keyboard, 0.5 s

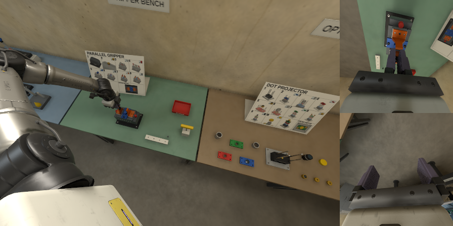R 469 533 -236, 0 100 0, 71 0 -71, 94. L -325 732 407, 0 100 0, 25 0 97, 9. Base. Head 45 64. Camera 941, 0 90 44, 100 0 0

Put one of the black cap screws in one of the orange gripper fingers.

L> a23 f38 w12 x9
